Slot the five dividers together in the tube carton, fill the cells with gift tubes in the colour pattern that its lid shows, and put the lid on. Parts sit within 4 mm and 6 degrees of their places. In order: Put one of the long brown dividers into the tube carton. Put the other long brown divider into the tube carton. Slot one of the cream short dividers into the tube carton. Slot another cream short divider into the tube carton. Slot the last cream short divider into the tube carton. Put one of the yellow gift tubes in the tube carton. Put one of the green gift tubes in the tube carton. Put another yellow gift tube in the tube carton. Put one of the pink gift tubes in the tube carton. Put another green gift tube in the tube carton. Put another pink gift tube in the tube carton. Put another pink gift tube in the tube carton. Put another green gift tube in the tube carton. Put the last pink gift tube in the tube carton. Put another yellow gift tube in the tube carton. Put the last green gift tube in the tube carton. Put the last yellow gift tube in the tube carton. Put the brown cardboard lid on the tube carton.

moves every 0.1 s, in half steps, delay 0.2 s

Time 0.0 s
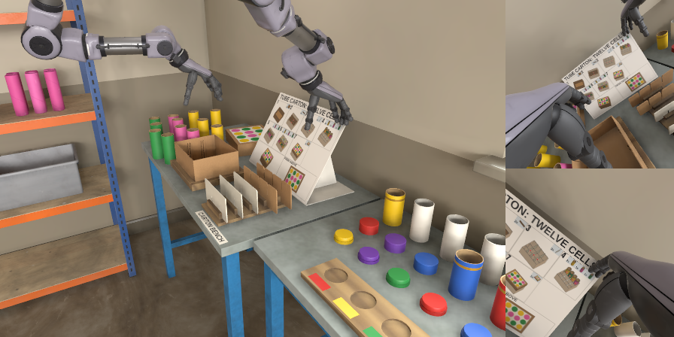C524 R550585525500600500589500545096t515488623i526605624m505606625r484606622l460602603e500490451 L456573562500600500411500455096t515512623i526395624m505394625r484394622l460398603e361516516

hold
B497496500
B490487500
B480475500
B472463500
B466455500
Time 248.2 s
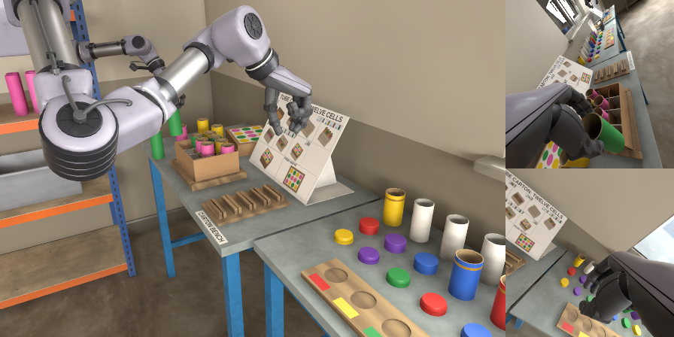C524 R514561441500600501589500545021t515529624i522565625m505565625r489540566l473537560e439541374 L423586600504600502415502552044t515484625i523425626m505425626r488458556l472460551e324537590

L576500418505494491500
L577500416505494491500
L574500418505494491500
L568502424504494493500
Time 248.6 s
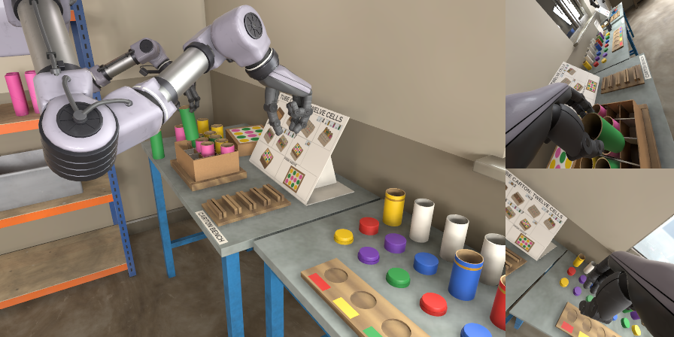C524 R514561441500600501589500545021t515529624i522565625m505565625r489540566l473537560e439541374 L439585584510599505413507549044t515484625i523425626m505425626r488458556l472460551e343562565

L553502441
L540502457
L521502477
hold
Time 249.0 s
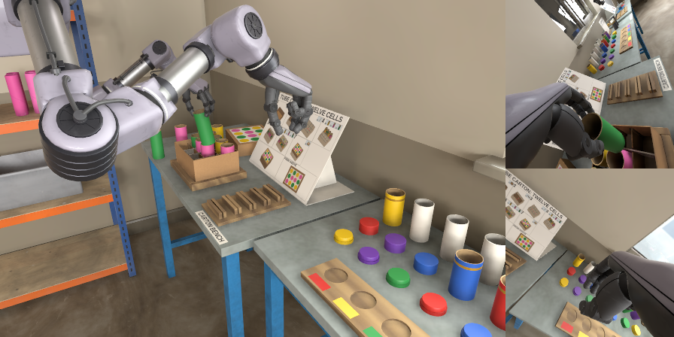C524 R515561441500600501589499545021t515529624i522565625m505565625r489540566l473537560e439541374 L453586568515599508411510545044t515484625i523425626m505425626r488458556l472460551e365570535

hold
hold
hold
hold
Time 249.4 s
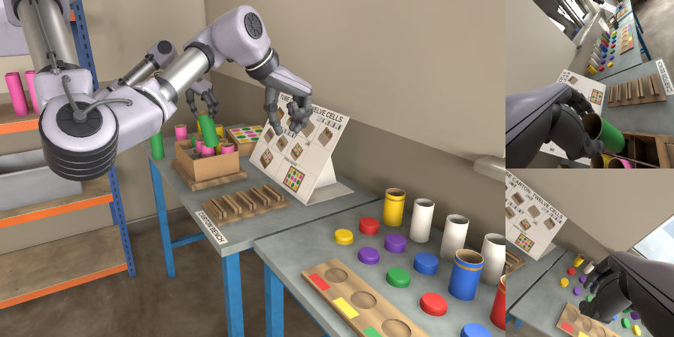C524 R514561441500600501589499545021t515529624i522565625m505565625r489540566l473537560e439541374 L455586566515599508411510546044t515484625i523425626m505425626r488458556l472460551e369570530

Lt500488498r500499499l500499500
L499500502
hold
hold
hold
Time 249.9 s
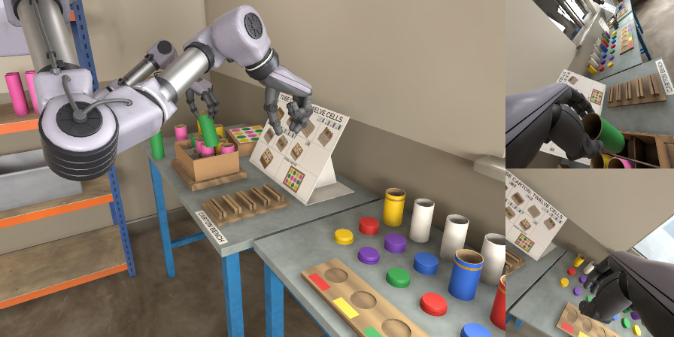C524 R514561441500600501589500545021t515529624i522565625m505565625r489540566l473537560e439541374 L455586566515599508412510546044t514484624i523425626m505425626r488457555l472460551e369570530

L499510498501500498500
L499522498
L499536502499502498500
L502542507
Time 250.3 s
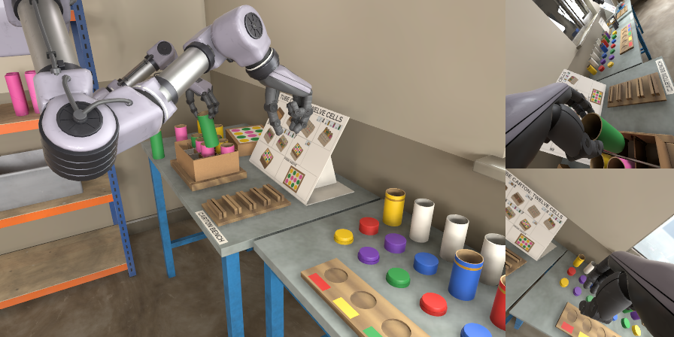C524 R515561441500600501589499545021t515529624i522565625m505565625r489540566l473537560e439541374 L455587566516598508412510546044t514484624i523425626m505425626r488457555l472459551e369570530

L505544506
L506538500
L504530495
L496524493
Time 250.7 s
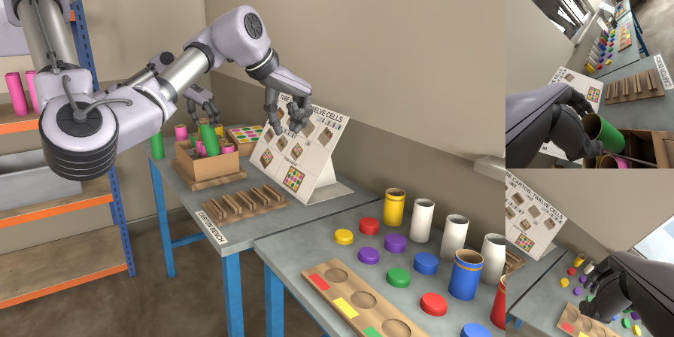C524 R514561441500600501589500545021t515529624i522565625m505565625r489540566l473537560e439541374 L456596566516598507412511546044t514484624i523425626m505425626r488457555l472459551e366570531

L493522494499500502500
L497522497499500504500
L512528508495500511500
L525540516491500518500
